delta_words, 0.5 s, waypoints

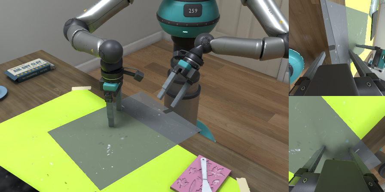R -93 630 851, 1 100 0, 21 0 98, 79. L 82 608 907, -54 73 -42, -57 -69 -45, 80. Camera 643, 0 55 84, 100 0 0

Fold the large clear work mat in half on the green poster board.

R right 1 down 5 away 1 tipnear 1 open 1 L left 13 down 18 near 10 tipaway 1 ccw 2 tipright 1 close 15
